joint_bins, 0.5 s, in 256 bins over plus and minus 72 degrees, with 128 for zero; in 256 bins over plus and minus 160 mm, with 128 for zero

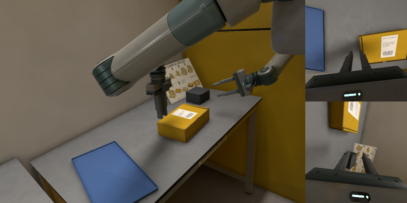R joints 39 54 -104 121 -45 -67 18, 517 -227 152, 91 19 -38, 37 8 93, 50. L joints 56 33 -78 100 61 -87 76, 556 151 142, -1 0 -100, 20 -98 0, 27. Torso joints 926. Base. Camera -135 725 584, 74 -56 -38, -64 -76 -12

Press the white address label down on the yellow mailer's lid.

128 128 128 128 128 128 128 101 128 128 128 128 128 128 128 53 128 128 128 128
